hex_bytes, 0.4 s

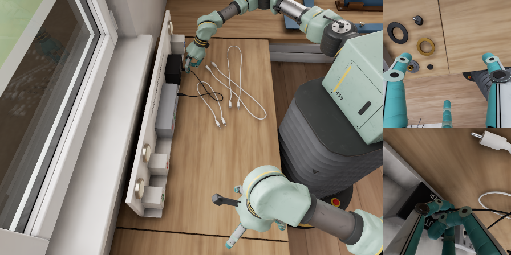R -55 934 889, -39 91 -18, 39 -2 -92, 5, tips 0 -1 142, -18 -10 95, -3 9 147. L 121 699 136, 0 100 0, -29 0 96, 142, tips 0 82 147, 71 -41 147, -71 -41 147. Base. Camera 1690, -4 86 51, 100 4 0

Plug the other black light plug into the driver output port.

800800800800800800FFF80080C7D0800800800800800800800800800800800800000800800800800800800800800800800800800
